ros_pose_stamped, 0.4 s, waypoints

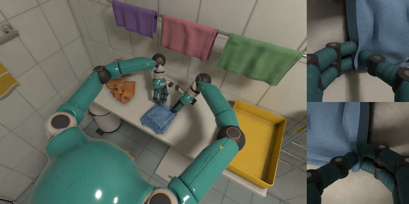R 531 -18 885, -37 34 -86, 93 11 -35, 0, tips 0 -8 143, 12 9 145, -12 9 145. L 532 78 884, -37 -31 -87, -93 13 35, 2, tips 0 9 144, 12 -10 145, -12 -10 146. Base. Camera 35 -254 1667, 48 37 -79, 58 -81 -2
right_pose: {position: {x: 0.5315, y: -0.0183, z: 0.8847}, orientation: {x: -0.666, y: -0.698, z: 0.003, w: 0.262}}
right_gripper: {position: 0.0002}
right_thumb: {thumb_x: 0.0000, thumb_y: -0.0082, thumb_z: 0.1431}
right_index: {index_x: 0.0115, index_y: 0.0088, index_z: 0.1447}
right_middle: {middle_x: -0.0115, middle_y: 0.0094, middle_z: 0.1454}
left_pose: {position: {x: 0.5325, y: 0.0778, z: 0.8842}, orientation: {x: 0.658, y: -0.710, z: -0.014, w: 0.250}}
left_gripper: {position: 0.0017}
left_thumb: {thumb_x: 0.0000, thumb_y: 0.0089, thumb_z: 0.1438}
left_index: {index_x: 0.0115, index_y: -0.0098, index_z: 0.1454}
left_middle: {middle_x: -0.0115, middle_y: -0.0100, middle_z: 0.1456}
base: {forward: 0.0000, left: 0.0000, turn_left: 0.000}

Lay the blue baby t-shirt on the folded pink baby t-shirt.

right_pose: {position: {x: 0.5306, y: -0.0183, z: 0.8988}, orientation: {x: -0.669, y: -0.697, z: -0.003, w: 0.256}}
right_gripper: {position: 0.0003}
right_thumb: {thumb_x: 0.0000, thumb_y: 0.0019, thumb_z: 0.1381}
right_index: {index_x: 0.0115, index_y: 0.0009, index_z: 0.1414}
right_middle: {middle_x: -0.0115, middle_y: -0.0004, middle_z: 0.1414}
left_pose: {position: {x: 0.5326, y: 0.0778, z: 0.8972}, orientation: {x: 0.658, y: -0.713, z: -0.007, w: 0.243}}
left_gripper: {position: 0.0000}
left_thumb: {thumb_x: 0.0000, thumb_y: -0.0028, thumb_z: 0.1384}
left_index: {index_x: 0.0115, index_y: 0.0002, index_z: 0.1413}
left_middle: {middle_x: -0.0115, middle_y: 0.0000, middle_z: 0.1415}
